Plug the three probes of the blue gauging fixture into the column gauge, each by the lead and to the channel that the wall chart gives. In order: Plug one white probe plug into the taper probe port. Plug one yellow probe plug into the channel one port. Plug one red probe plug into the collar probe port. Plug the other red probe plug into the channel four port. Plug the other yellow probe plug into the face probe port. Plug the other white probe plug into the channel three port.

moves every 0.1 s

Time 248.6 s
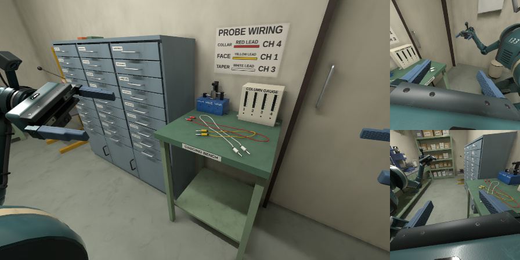C528 R572540307415513552550486585110e608593233 L450531326599514499494537407110e391587289 E525528

hold
R500498500 L500498500
R500492500e500492500 L500492500e500492500
R500485500e500485499 L500485500e500485500
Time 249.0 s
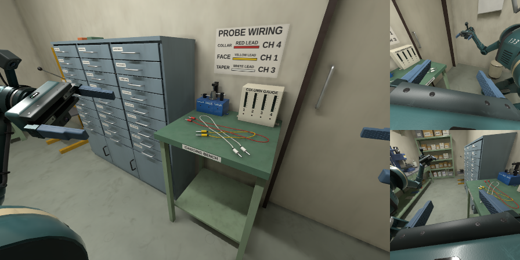C528 R572540307415513552550486585110e608594233 L450530326599514499494537407110e390588289 E525528

R500479500e500479500 L500479500e500479500
R500475500e501477502 L500475500e499476502
R500474500e501476502 L500474500e499475502
R500477500e501478501 L500477500e499478500
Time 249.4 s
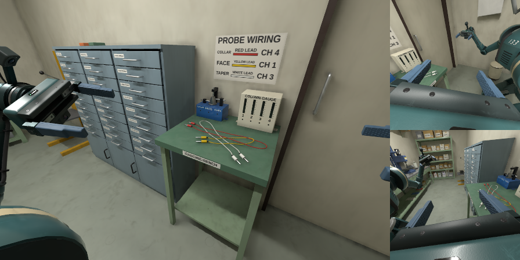C528 R572539307415513552550486585110e609594234 L450529326599514499494537407110e390587289 E525528

R500480500e500480500 L500480500e500480500
R500481500e500481499 L500481500e500481500
R500482500e500481499 L500482500e501481499
R500480500e500480500 L500480500e500480500
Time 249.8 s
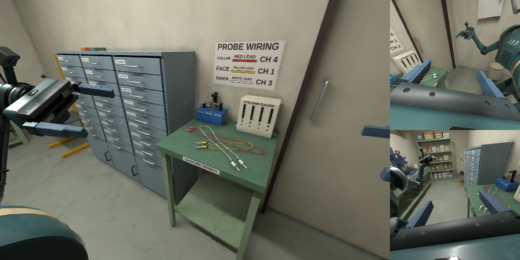C528 R572539307415513552550486585110e609593233 L450529326599514499494537407110e390587289 E525528

R500480500e500480500 L500480500e500480500
R500481500e499481500 L500481500e500481500
R500485500e498483498 L500485500e502484498
R500491500e498489497 L500492500e502490497
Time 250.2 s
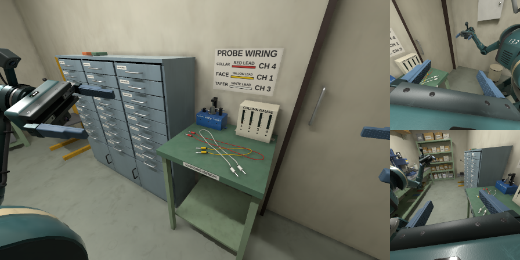C528 R572540307415513552550486585110e608594233 L450530326599514499494537407110e390587289 E525528

hold
hold
L500499500
hold
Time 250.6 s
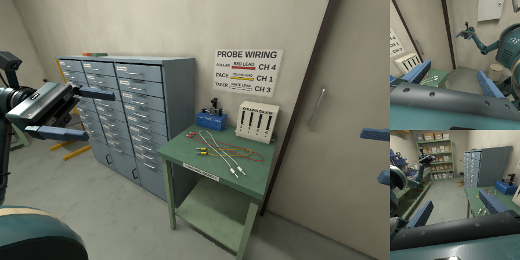C528 R572540307415513552550486585110e608593233 L450531326599514499494537407110e391587288 E525528

hold
B502501499
B510504495
B520509489
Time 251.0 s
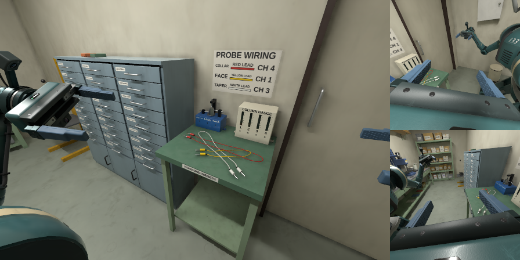C528 R572540307415513552550486585110e608593233 L450530326599514499494538408110e390587287 E525528

B531513483
R500501502 B540517478
B548520473
B554523470
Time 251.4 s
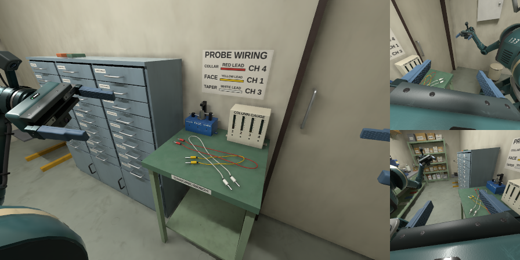C528 R572540307416513552550486585110e608593231 L450531326599514499494537407110e390587284 E525528

B558524468
B559524467
B561525466
B558524467
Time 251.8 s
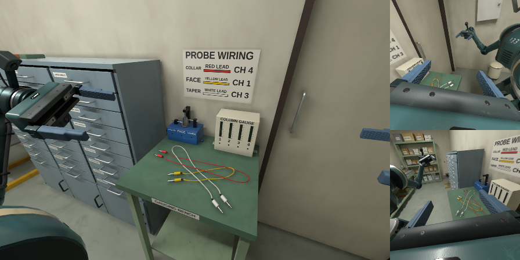C528 R572540307415513552550486585110e608593233 L450531326599514499494537407110e390587289 E525528

B554522470
B549520473
B541517477
B532514481
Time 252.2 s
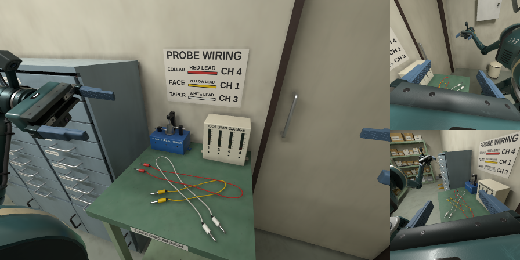C528 R572540306415513552550487585110e608593231 L450531326599514499494537407110e390587285 E525528

B523510487
B513506493
hold
hold
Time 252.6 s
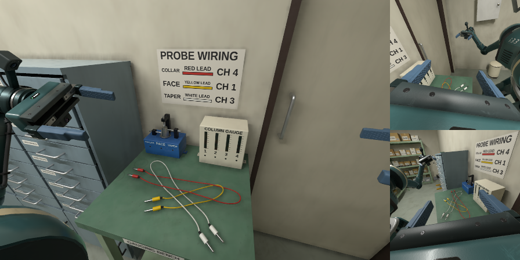C528 R572540307415513552550487585110e608593232 L450531326599514499494537407110e390587288 E525528

hold
hold
hold
hold
E501501
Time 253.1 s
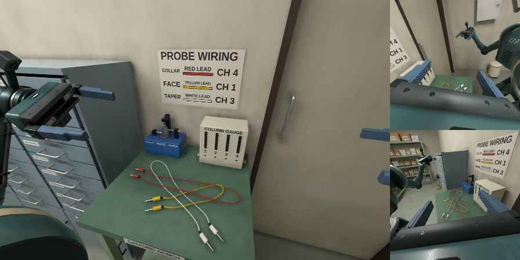C528 R572540307415513552550486585110e608593233 L450531326599514499494537407110e390587288 E525528

E506513
E516530
E522542
E519537
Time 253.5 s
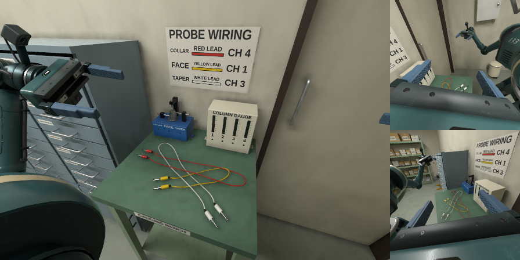C535 R577538302419513557556486582110e608591226 L457528330599514493488537408110e395584296 E529535

hold
hold
hold
hold
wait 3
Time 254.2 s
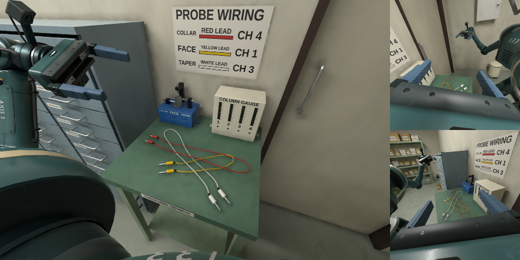C538 R579536301420513559558486580110e608590224 L459527331599514490486537408110e396583299 E530538

B500497501
B501490504
B503482508
B504476512
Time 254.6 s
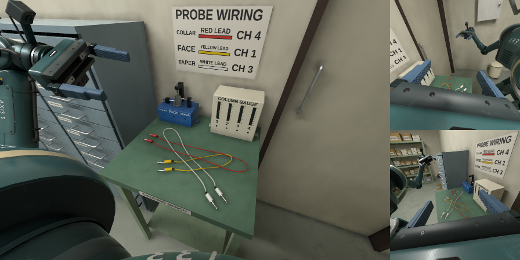C538 R579536301421513559558486580110e607590224 L459527331599514490486537408110e396583300 E530538

B505472513
B506470514
B506471513
B504475512
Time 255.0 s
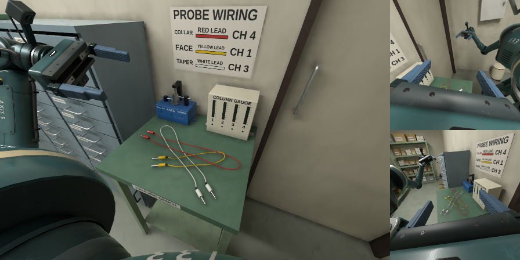C538 R579537301420513559558486580110e608590224 L459527331599514490486537408110e396583299 E530538

B503481509
B502488506
hold
hold
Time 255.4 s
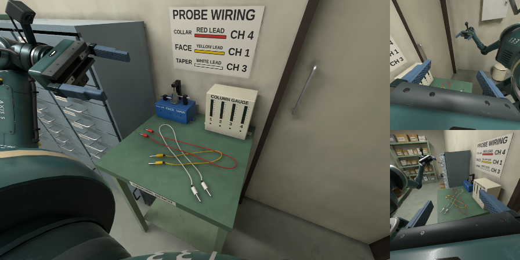C538 R579537301420513559558486580110e608590224 L459527331599514490486537408110e396583299 E530538

hold
hold
hold
hold
hold
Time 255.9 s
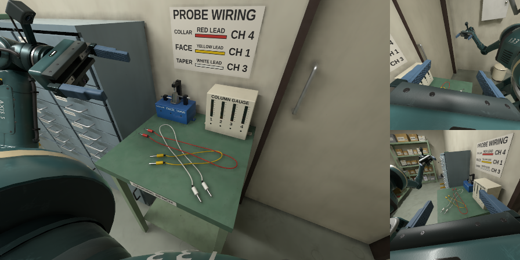C538 R579536301420513559558486580110e608590224 L459527331599514490486537408110e396583299 E530538

L504507499500501501495
L510516499499502503483
L516527499498504505500
L521537499498506507482
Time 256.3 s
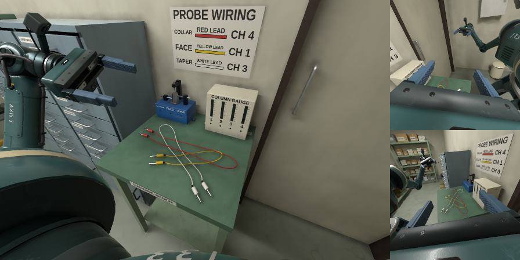C538 R579536301420513559558486580110e608590224 L463534331597518487481535408093e397586298 E530538

L524543499499508508500
L524545499499509510484
L524546498499510512500
L524547498499511512485
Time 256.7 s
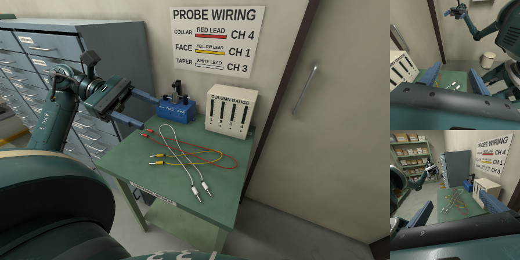C538 R579536301421513559558486580110e608590224 L474553330591531473464530412068e398587297 E530538

L523547499500512513500e497489509
L521546499501512513486e497486513
L518544500502511513500e501487517
L517543501503512513486e507490520
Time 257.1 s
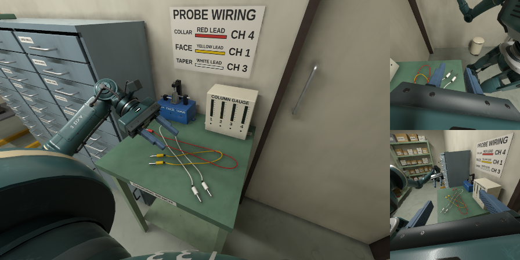C538 R579536301421513559558486580110e608590224 L483571329579546459445522419045e398583302 E530538

L516542502503512513500
L515541502504512512491
L513539502505512512500
L512537502505512511500
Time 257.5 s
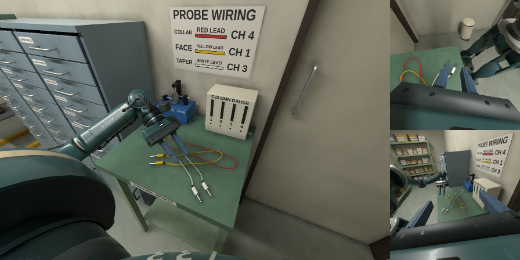C538 R579537301421513559558486580110e608590224 L490592330557563448426513434028e406582311 E530538

L511535502506513511500
L510533503506513511500e521499518
L506528503506511509500e513492516
L503523502505509507500e508491512
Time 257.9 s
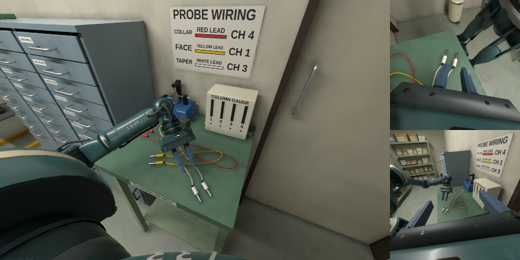C538 R579536301421513559558486580110e608590224 L494605331538574445414506449028e415582319 E530538

L501515500504506505500
L501508500503503503500
L501503499
L500501500
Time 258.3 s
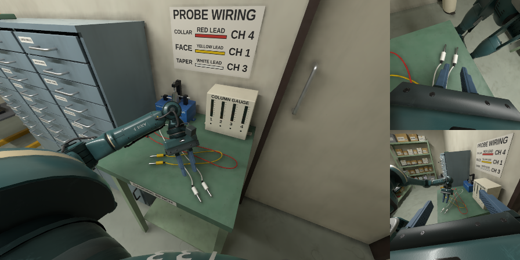C538 R579536301421513559558486580110e608590224 L495611331529579446410503456028e417581321 E530538

L499500500500500500500
hold
L501501499
L504506494
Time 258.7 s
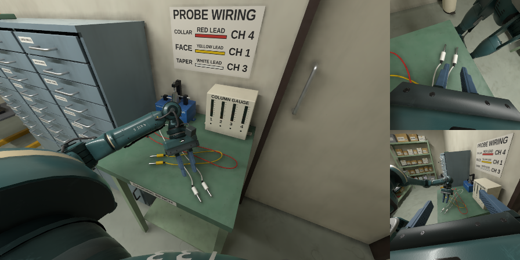C538 R579536301420513559558486580110e608590224 L495611330529579446410503456028e417581320 E530538

L507512488
L509518483
L509522480
L507520485
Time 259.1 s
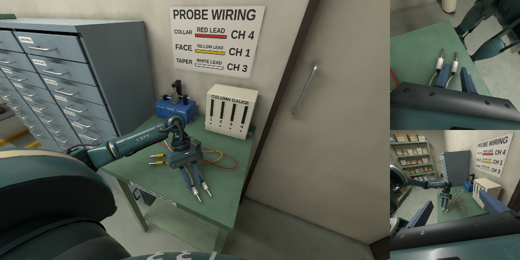C538 R579536301420513559558486580110e608590224 L498619323529579446410503456028e417585318 E530538

L504515492500501500495
L501509498
L500505500500500500500
hold
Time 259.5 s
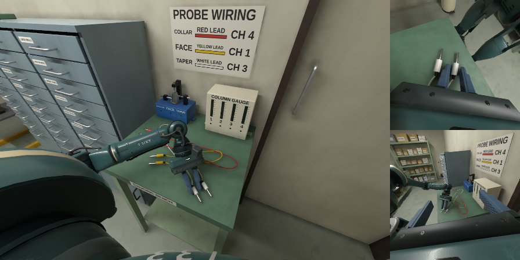C538 R579536301420513559558486580110e608590224 L499623322528579446410503457023e417586317 E530538

hold
L500500500500500500478
hold
hold
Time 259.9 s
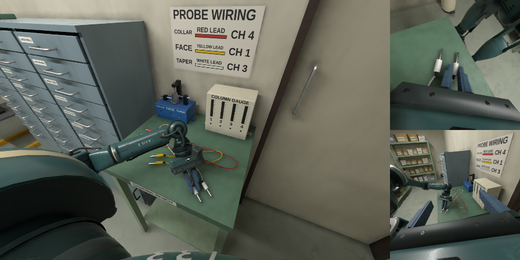C538 R579536301420513559558486580110e608590224 L499623322529579446410503457013e417586317 E530538

hold
L500499500
L500493500
L500485501500499500500
L499479505500493500500
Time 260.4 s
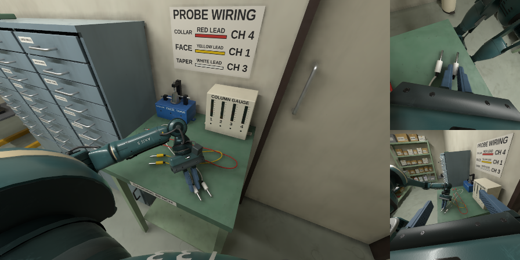C538 R579536301420513559558486580110e608590224 L499620322529579446410503456013e417586318 E530538

L498476509500488500500
L498479509500486500500
L498484509500487500500
L499490507499491500500
